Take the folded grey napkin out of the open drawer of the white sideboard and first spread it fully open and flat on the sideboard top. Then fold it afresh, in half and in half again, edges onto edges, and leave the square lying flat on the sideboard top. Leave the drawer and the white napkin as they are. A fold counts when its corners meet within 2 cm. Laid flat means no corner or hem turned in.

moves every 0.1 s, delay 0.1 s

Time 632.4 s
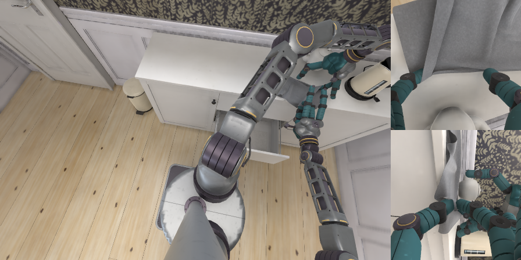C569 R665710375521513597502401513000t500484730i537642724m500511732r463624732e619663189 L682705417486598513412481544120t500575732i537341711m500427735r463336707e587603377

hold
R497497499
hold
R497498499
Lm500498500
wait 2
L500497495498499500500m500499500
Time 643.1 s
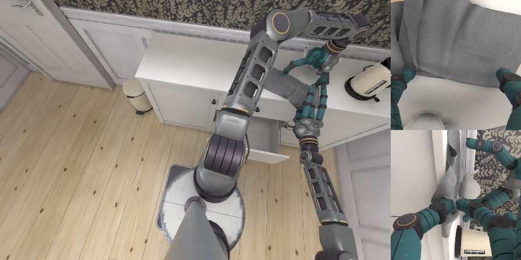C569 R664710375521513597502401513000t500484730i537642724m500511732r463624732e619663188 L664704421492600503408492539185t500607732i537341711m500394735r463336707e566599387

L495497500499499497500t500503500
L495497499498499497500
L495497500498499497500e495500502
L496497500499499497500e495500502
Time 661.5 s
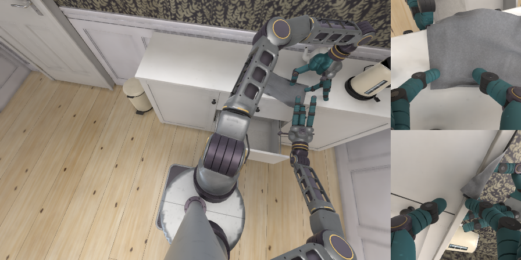C569 R671727375526501597464407511039t500465732i537660710m500532734r463664706e616667202 L666707410486599497410489541070t500551732i537339710m500452734r463336706e570605387

hold
R499498499
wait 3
R499498501 L499499498
L499500498
R499498502 L499501499
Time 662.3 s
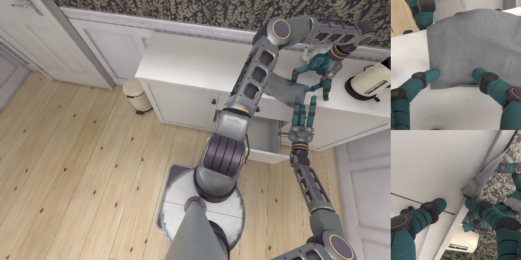C569 R671727375526501596464407511039t500465732i537660710m500532734r463664706e616667202 L666707410486599497410489541070t500551732i537339710m500452734r463336706e570605387

L499500499
L499500499
Rm500502501
hold
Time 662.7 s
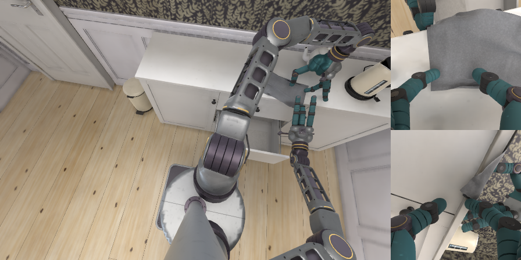C569 R671727375526501597464407511039t500465732i537660710m500532734r463664706e616667202 L667708410486599497410488541070t500551732i537339710m500452734r463336706e570605387

hold
Rm500503502
hold
hold
L498498500
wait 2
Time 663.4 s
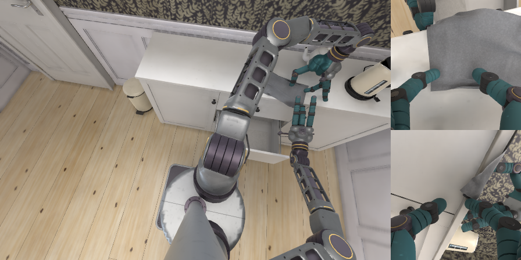C569 R671727375526501597464407510039t500465732i537660710m500532734r463664706e616667202 L667708410486599497410489541070t500551732i537339710m500452734r463336706e570605387

hold
Rm500504502 L499498499
L500499499
hold
L499499499
Rm500504502 L498499499
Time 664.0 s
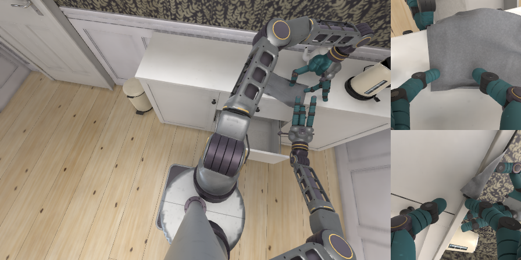C569 R671727375526501597464407510039t500465732i537660710m500532734r463664706e616667202 L667709410486599497410488541070t500551732i537339710m500452734r463336706e570606387

L498499499
L499499499
R499498499500500500500m500505502 L499498499
hold
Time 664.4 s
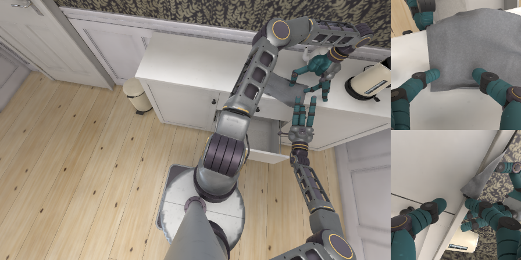C569 R672727375526501597464407510039t500465732i537660710m500532735r463664706e616667202 L667709410486599497410489541070t500551732i537339710m500453734r463336706e570606387

Lm500499501
hold
R499497501m500503500 Lm500499501
Rm500502500
Ri500506494
R498497501
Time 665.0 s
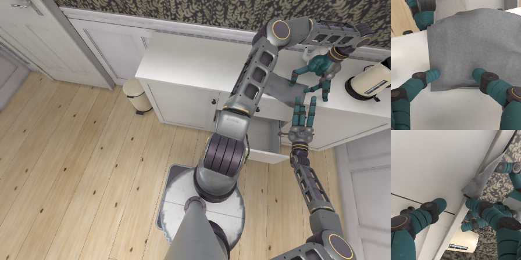C569 R671727375526501597464407510041t500465732i537660710m500534735r463664706e616667202 L667709410486599497410489541070t500551732i537339710m500453735r463336706e570606387

R498497502 L499499500m500498500
L499499501
R499498501 L500499503
Rm500502501 L500499504
L500498504
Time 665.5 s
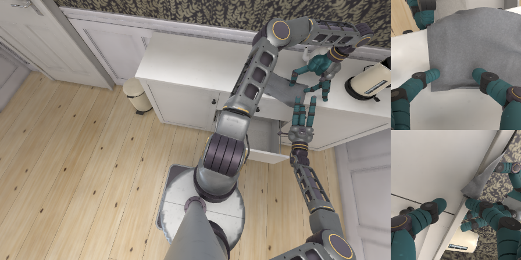C569 R671727375526500597464407510040t500465732i537660710m500533735r463664706e616667202 L667709411487599497410489541070t500551732i537339710m500452734r463336706e570606387

L501498504
L501499503
L500499502
L500498502
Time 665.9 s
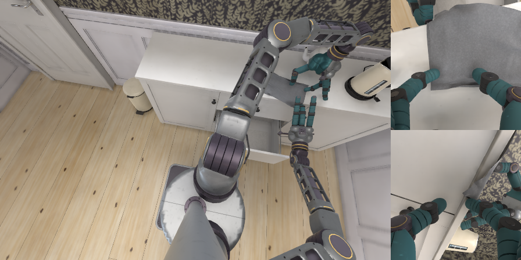C569 R671727375526500597464407510040t500465732i537660710m500533735r463664706e616667202 L668709413486599497410489541071t500551732i537339710m500452734r463336706e572607387

hold
L499499500
Rm500501501
Lm500499501
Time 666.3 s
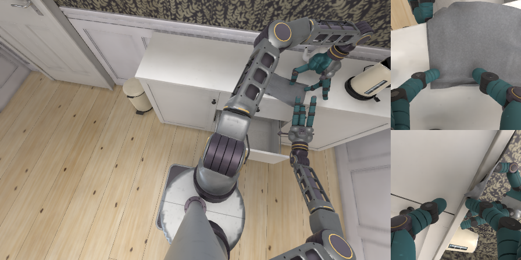C569 R671727375526500597464407510040t500465732i537660710m500533735r463664706e616667202 L668709413486599497410489541071t500551732i537339710m500452734r463336706e572607387

R499498500t500495500m500507501
R498497497t500489500m500514500
R497496493t500484500m500522500
R495494489t500487500m500515499
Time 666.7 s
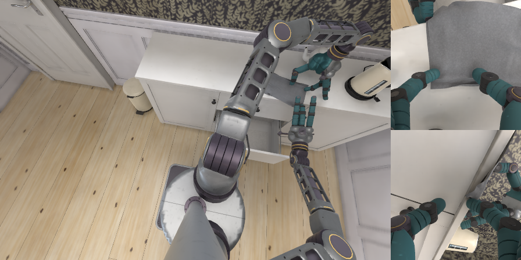C569 R671727375526500597464407510050t500461732i537660710m500539735r463664706e616667201 L668709413487599497410489541070t500551732i537339710m500452735r463336706e572607387

R492493489500500499500m500505500
R488492494500500498500m500498500 L498499498
R485492500501499497500 L497499497
R484492502501499497500 L497499496
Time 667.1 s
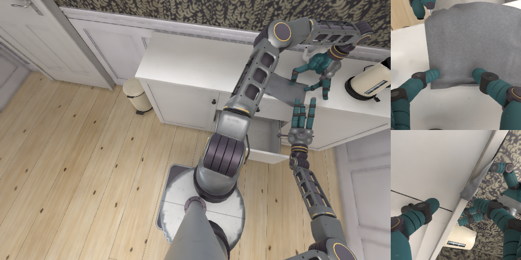C569 R668725371527501596463408511075t500448732i537660710m500551735r463664706e617667195 L668709413487599497410489541071t500551732i537339710m500452735r463336706e572607387

R485493502500500497500 L497499496
R486492504500500496500 L497499495
R486493507 L497499495
R490495511e499500514 L497499496
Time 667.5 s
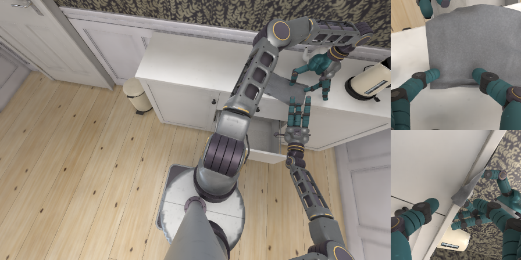C569 R662723373526500596458410511074t500448732i537660710m500550735r463664706e617668194 L667709412487599497409489541070t500551732i537339710m500452735r463336706e571606387

R493496512e500494519 L497499496m500498500
R496497511e501490522 L497499496
R499497508e500492517
R499498506500500499500e499496513
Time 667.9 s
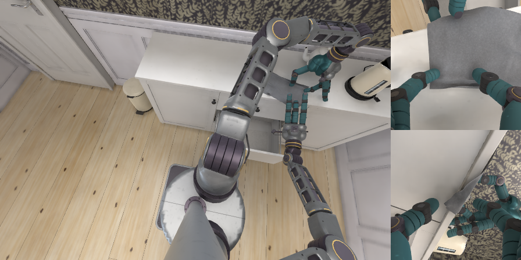C569 R660721377526499597457410510074t500448732i537660710m500550735r463664706e617666199 L667709410487599498409489541071t500551732i537339710m500452735r463336706e570606387

R499496503e499500508
hold
R499498499 L498498498
hold
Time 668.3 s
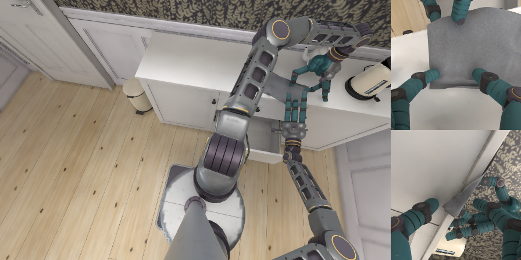C569 R660721379526499597457410510074t500448732i537660710m500550735r463664706e617665201 L667709410487599497409489541071t500551732i537339710m500452734r463336706e570606387

hold
hold
R494497501 Lm500499501
R489497503
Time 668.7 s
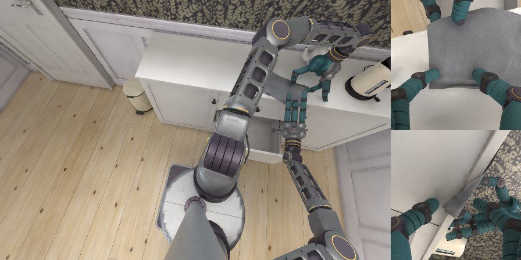C569 R659721379526499597457410510074t500448732i537660710m500550735r463664706e617665201 L667709410487599497409489541071t500551732i537339710m500452734r463336706e570605387

R486495503
R488494501500500499500
R492492499499500498500 Lm500499500
R494491498499500497500
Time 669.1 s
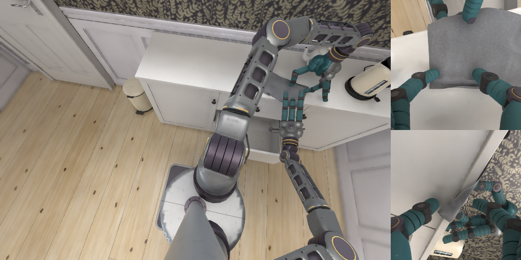C569 R655720381526499597456411511074t500448732i537660710m500550735r463664706e617665201 L667708410487599497409489541071t500551732i537339710m500452735r463336706e570605387

R496491496
R496492493500499498500
R498491491500500498500 Lm500500501
R499488491500500498500
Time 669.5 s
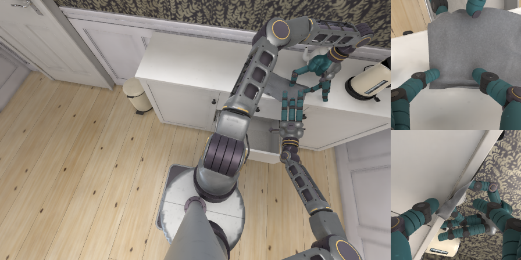C569 R654717378526499596453413512074t500448732i537660710m500550735r463664706e618663198 L667709410487599497409489541071t500551732i537339710m500452735r463336706e570606387

R500486493500499498500
R502485495500499498500 Lm500499500
R502485497500500498500
R503485499500500498500
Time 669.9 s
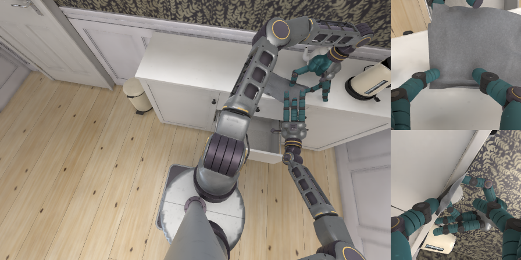C569 R654712376526499597451414512074t500448732i537660710m500550735r463664706e619660195 L667709410487599497409489541070t500551732i537339710m500452735r463336706e570606387

R503488502500500498500
R502492504500500498500
R501495503 L499499500
R500497500500500499500
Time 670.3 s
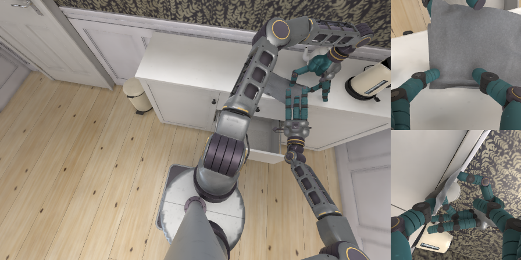C569 R656708377526499596448415513074t500448732i537660710m500550735r463664706e620657195 L667709410487599497409489541071t500551732i537339710m500452735r463336706e570606387

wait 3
R499498499
hold
R498499500
hold
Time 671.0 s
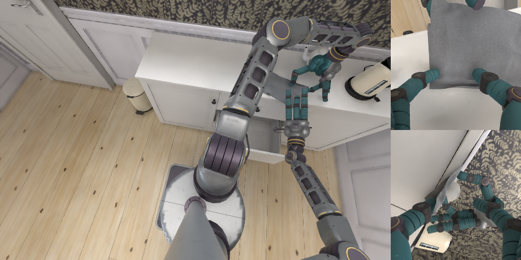C569 R656708377526499597448416513074t500448732i537660710m500550735r463664706e620657196 L667709410487599497410489541070t500551732i537339710m500452735r463336706e570606387

hold
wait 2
R500497500
R501496501
R501496502
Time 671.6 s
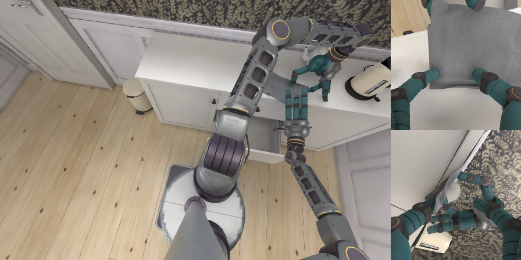C569 R656708378526499596448416513074t500448732i537660710m500550735r463664706e620657196 L667709410487599497410489541070t500551732i537339710m500452735r463336706e570606387

R500497503
hold
R499498502
hold
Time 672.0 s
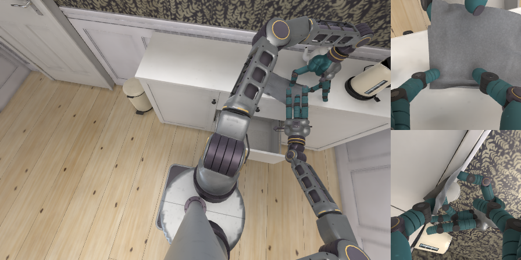C569 R657708379526499597448416513074t500448732i537660710m500550735r463664706e620657197 L667709410487599497410489541070t500551732i537339710m500452735r463336706e570606387

R499498499 L499498499500500500500
hold
hold
R498497500 Lm500499500
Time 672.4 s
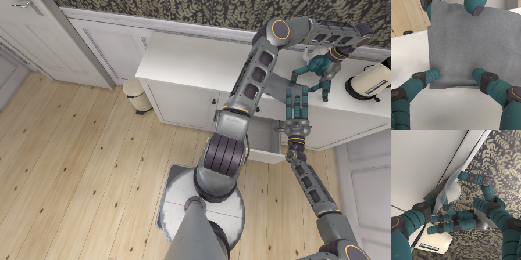C569 R657708379526499597448416513073t500448732i537660710m500550735r463664706e620657197 L667709410487599497410489541070t500551732i537339710m500452735r463336706e570606387

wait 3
R499497501t500499501
L499498501
L500498502
L501498503
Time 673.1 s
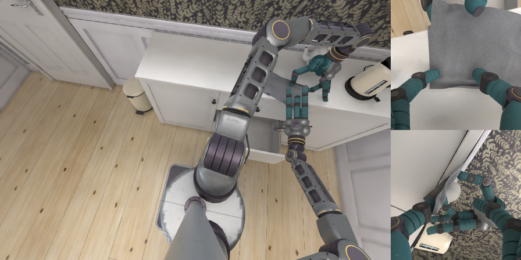C569 R657708379526499596448416513074t500448732i537660710m500550735r463664706e620656197 L667709410487599497410489541071t500551732i537339710m500452734r463336706e570606387

L501498504
L501498505
Rt500498500 L502498504
L502498504
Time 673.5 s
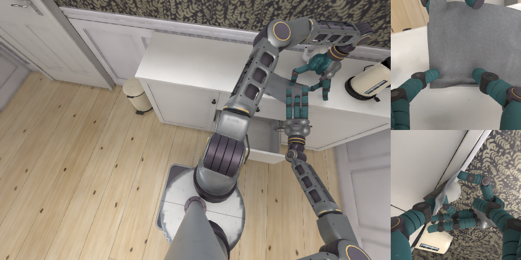C569 R657708379526500596448415514074t500448732i537660710m500550735r463664706e620656197 L668709412487599497410489541071t500551732i537339710m500452734r463336706e571607387

L502498504
L501498504
R499498501 L501498503
hold
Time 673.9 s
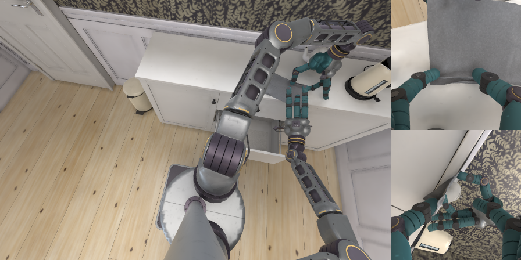C569 R657708379526500596448416514074t500448732i537660710m500550735r463664706e620656197 L669709414486599497410489541071t500551732i537339710m500452734r463336706e573608386

Lm500500501
hold
hold
L499499501
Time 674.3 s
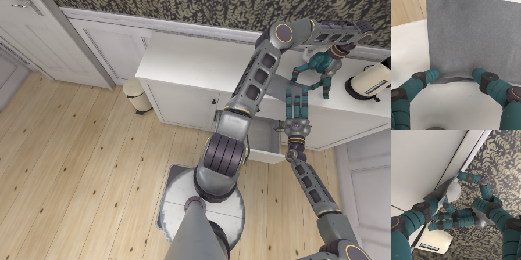C569 R657708379526499596448416514074t500448732i537660710m500550735r463664706e620656197 L669708415487599497410489541070t500551732i537339710m500452735r463336706e574608386

L500499502
L500499503m500500499
Rt500497501 L501499503
L501499504
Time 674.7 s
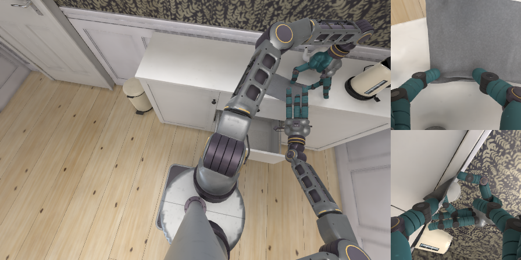C569 R657708379526499596448416514074t500448732i537660710m500550735r463664706e620656197 L670709416487599497410489541070t500551732i537339710m500453735r463336706e574609386

L501498503m500499500
L500498502
L499498502m500498501
hold
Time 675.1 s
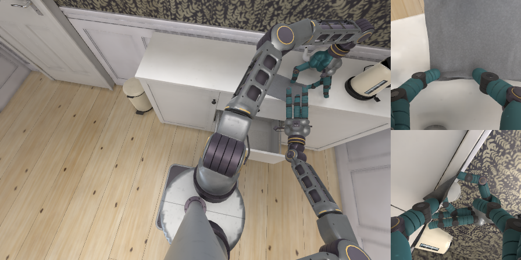C569 R657708379527500596448416514074t500448732i537660710m500550735r463664706e620656197 L670709417487599497410489541070t500551732i537339710m500453734r463336706e576610385

hold
hold
L498498498
L497498496
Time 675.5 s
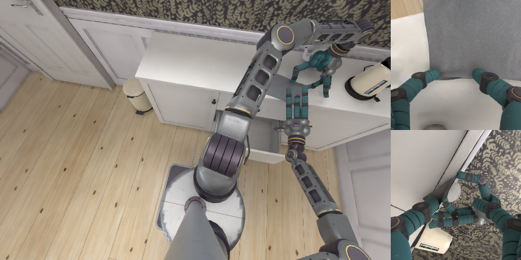C569 R657708379526499596448416514074t500447732i537660710m500550735r463664706e620656197 L670709418487599497410489541070t500551732i537339710m500452734r463336706e576609385

L497498494
L497499494
L497499494
Rt500498500 L496498495
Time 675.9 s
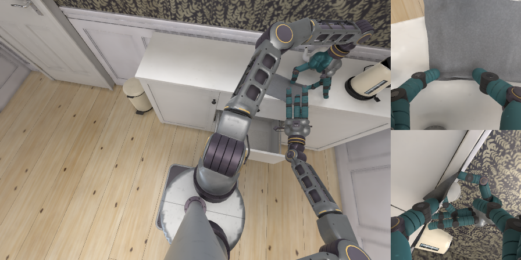C569 R657708379526499596448416514074t500447732i537660710m500550735r463664706e620656197 L670709416487599498409489541071t500551732i537339710m500452735r463336706e574608386

L497499495
L498499496
hold
L498498499
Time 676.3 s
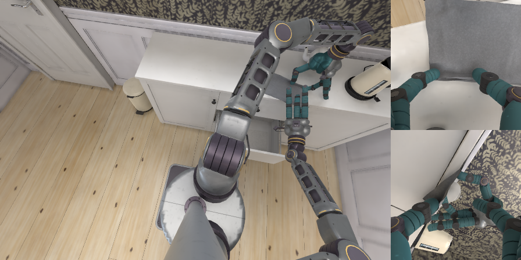C569 R657708379526499596448416514074t500447732i537660710m500550735r463664706e620656197 L669709414487599497409489541071t500551732i537339710m500452735r463336706e573608386

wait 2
R498498500t500498501
R498499499
R498501498 L498499498
R498502497 L498498497
R498502497t500501500 L497498496
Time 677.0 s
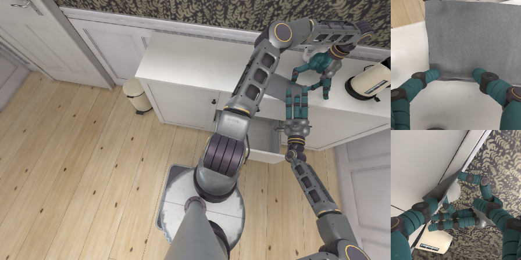C569 R657709378526499596448416513076t500446732i537660710m500550735r463664706e620657197 L669709414487599497409489541071t500551732i537339710m500452735r463336706e573608386

R499502498 L497498496
Rt500502499 L497498497
R499499499
hold
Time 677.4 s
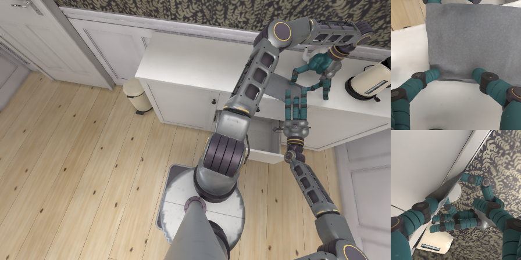C569 R656710378526499597448416513075t500446732i537660710m500550735r463664706e619658197 L668709413487599497410489541071t500551732i537339710m500452735r463336706e572607387

hold
R501498499t500505500i500504496m500495500 L499496498m500499500
R502499499 L499493498m500501500
R502499499i500504496m500495500 L500488499m500501500
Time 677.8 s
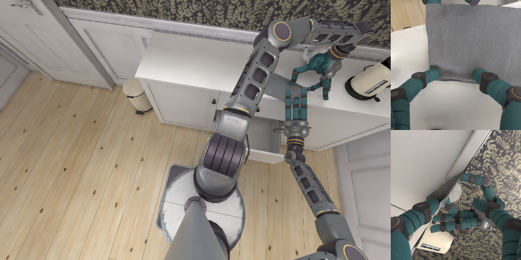C569 R657711378526499596448416513070t500449732i537660711m500548735r463664706e619658197 L668708412487599497410489541071t500551732i537339710m500452735r463336706e572607387

R501499499t500505500m500495500 L500485500
R501498499t500505500m500495500 L500485503500500499500
Rm500495500 L500488506499501499500
R500498500t500505500m500495500 L500493510498502498500
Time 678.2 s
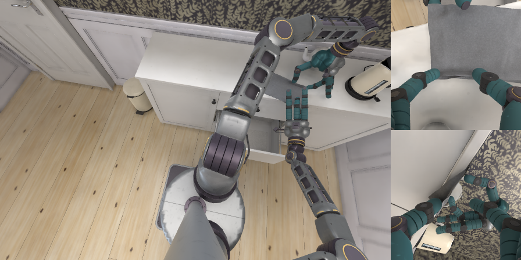C569 R658711378526499597448416513058t500455732i537659711m500542735r463664706e619659197 L669703414487599497410490541070t500551732i537339710m500452735r463336706e572605386

R501499500t500504500m500495500 L501497511497502498500
Rt500504500m500495500 L501499513497501497500
R501498499t500504500m500495500 L502499512498501497500
Rt500504500m500495500 L500498510499501498500
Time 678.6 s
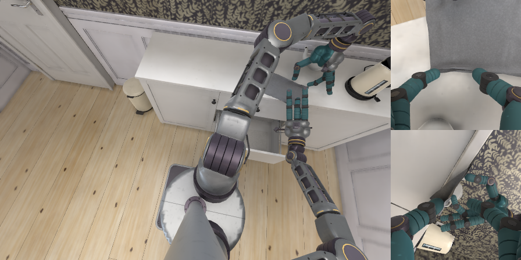C569 R659711378526499597448416513048t500459732i537659712m500536735r463664706e619659197 L670703419491599493410495544070t500551732i537339710m500452735r463336706e572607386

R501498499t500504500m500495500 L500498507499501498500
Rt500504500m500495500 L500498505
R501499500t500504500m500495500 L499498503500501499500
R501499500t500504500m500495500 L500498500
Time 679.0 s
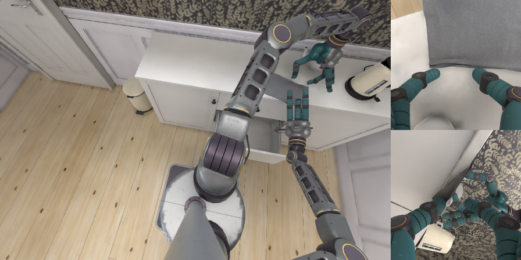C569 R660712378526499597448416513037t500464731i537659712m500530735r463664706e619659197 L670703422493599490411498546070t500551732i537339710m500452735r463336706e573609386

R501499500t500504500m500495500 L499498500
R500500500t500504501m500495500
R500500500m500495500
R500500500t500504501m500495500
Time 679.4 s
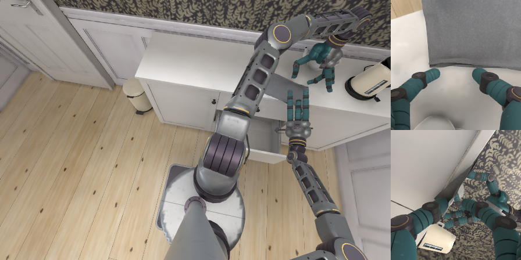C569 R660713378526499596448416513026t500469731i537659712m500524735r463664706e619659198 L670703422493599491411498546070t500551732i537339710m500452735r463336706e573609386

R500500500t500504500m500495500
R500500501t500505500m500495500
R501500501t500505500m500495500
R500500501t500504500m500495500
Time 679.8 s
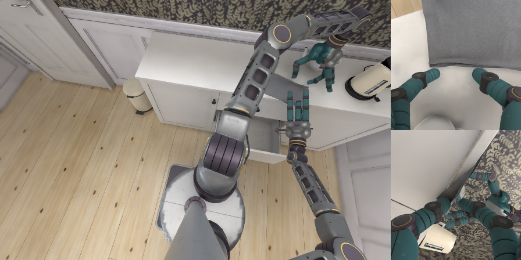C569 R661714377526499596448416513015t500474731i537659712m500518735r463664706e619660198 L670703422493599491411498546070t500551732i537339710m500452735r463336706e573609386

R500500501t500504500m500495500
R500500501t500504501m500495500
R500500501m500495500
R500500501t500503501m500495500
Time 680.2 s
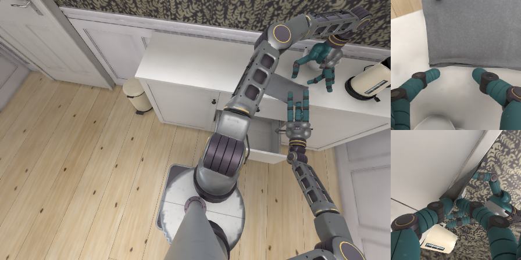C569 R662715377526499596448416513004t500480731i537659712m500512735r463664706e619660198 L670703422493599491411498546070t500551732i537339710m500452735r463336706e573609386

Rt500504501m500495500
Rt500504501m500495500
Rt500505500
Rt500508497i500503497m500485494r500497503
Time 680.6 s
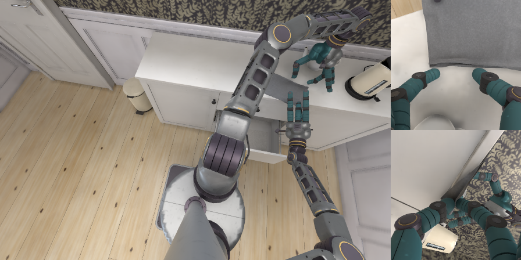C569 R662716377526499596448416513000t500483733i537659712m500510736r463664706e619661198 L670703422493599491411498546070t500551732i537339710m500452735r463336706e573609387

R499497503t500516493i500499501m500473487r500492507
Rt500523489i500494505m500463480r500490508
Ri500491507r500490508
Ri500490507r500490508
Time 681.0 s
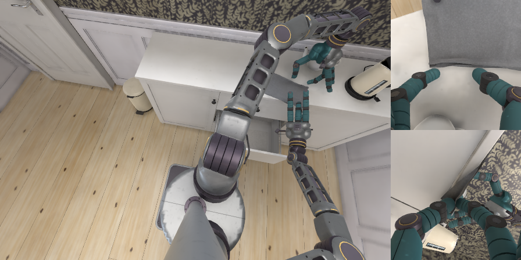C569 R662716377526499596448416514000t500483732i537654716m500510736r463656713e619661198 L671703422493599491411498546070t500551732i537339710m500452735r463336706e573609387

Ri500493505r500490507
Ri500497502r500489507
Ri500501499r500489507
Rr500489506
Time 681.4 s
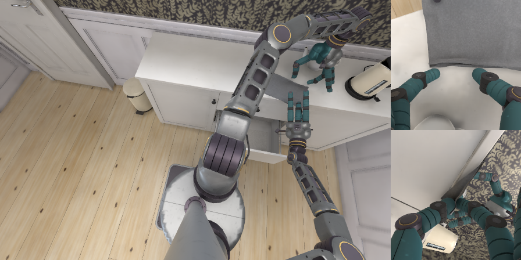C569 R662716377526499596448416514000t500483732i537641725m500510736r463643722e619661198 L671703422493599491411498546070t500551732i537339710m500452735r463336706e573609387

Ri500502498r500489506
Rr500489506
Rr500490505
hold
